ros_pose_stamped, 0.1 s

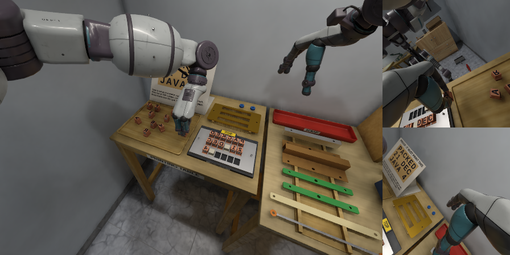R 685 -369 254, 0 0 -100, 100 0 0, 119, tips 21 -14 152, 30 130 154, 6 130 154. L 626 1 90, 1 1 -100, 94 -35 0, 5, tips 21 -40 152, 24 -75 154, 9 -56 79. Base. Head -3 46. Camera 243 -4 493, 70 -3 -72, -5 -100 0
right_pose: {position: {x: 0.6852, y: -0.3689, z: 0.2535}, orientation: {x: -0.707, y: -0.707, z: 0.001, w: 0.001}}
right_gripper: {position: 0.1190}
right_thumb: {thumb_x: 0.0213, thumb_y: -0.0135, thumb_z: 0.1519}
right_index: {index_x: 0.0299, index_y: 0.1296, index_z: 0.1536}
right_middle: {middle_x: 0.0057, middle_y: 0.1302, middle_z: 0.1545}
left_pose: {position: {x: 0.6262, y: 0.0015, z: 0.0898}, orientation: {x: -0.822, y: -0.569, z: -0.004, w: 0.001}}
left_gripper: {position: 0.0052}
left_thumb: {thumb_x: 0.0213, thumb_y: -0.0398, thumb_z: 0.1524}
left_index: {index_x: 0.0238, index_y: -0.0746, index_z: 0.1545}
left_middle: {middle_x: 0.0089, middle_y: -0.0561, middle_z: 0.0788}
base: {forward: 0.0000, left: 0.0000, turn_left: 0.000}
head: {pan: -0.050, tilt: 0.800}

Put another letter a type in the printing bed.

right_pose: {position: {x: 0.6850, y: -0.3690, z: 0.2538}, orientation: {x: -0.707, y: -0.707, z: 0.001, w: 0.001}}
right_thumb: {thumb_x: 0.0213, thumb_y: -0.0134, thumb_z: 0.1520}
right_index: {index_x: 0.0300, index_y: 0.1295, index_z: 0.1536}
left_pose: {position: {x: 0.6219, y: -0.0044, z: 0.0898}, orientation: {x: -0.772, y: -0.635, z: -0.002, w: -0.002}}
left_gripper: {position: 0.0000}
left_thumb: {thumb_x: 0.0225, thumb_y: -0.0514, thumb_z: 0.1489}
left_index: {index_x: 0.0258, index_y: -0.0616, index_z: 0.1505}
left_middle: {middle_x: 0.0089, middle_y: -0.0563, middle_z: 0.0789}
base: {forward: 0.0000, left: 0.0001, turn_left: 0.000}
